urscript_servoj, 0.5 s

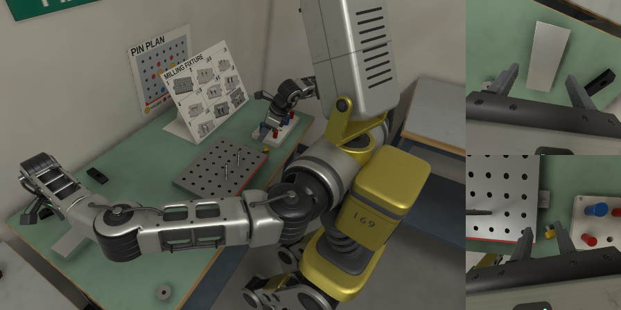R joints 75 58 -77 134 -110 83 -131, 378 -161 91, 31 15 -94, 44 -90 0, 38. L joints 92 55 -97 52 95 -86 -78, 524 490 76, 0 0 -100, 96 27 0, 83. Torso joints 405. Base. Camera -83 535 740, 48 -56 -67, -74 -67 2
servoj([1.3154, 1.0078, -1.3376, 2.3378, -1.9220, 1.4455, -2.2882]) # right
rq_move(167) # right
servoj([1.6048, 0.9563, -1.6987, 0.9024, 1.6519, -1.5024, -1.3534]) # left
rq_move(64) # left
set_torso([0.405])
set_base([0.000, 0.000, 0.0000])

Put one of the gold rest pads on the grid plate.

servoj([1.1390, 1.2731, -1.3719, 2.4551, -2.1399, 1.0197, -2.5333]) # right
rq_move(155) # right
servoj([1.6042, 0.9549, -1.6990, 0.9000, 1.6517, -1.5021, -1.3543]) # left
set_base([0.000, 0.000, -0.0003])
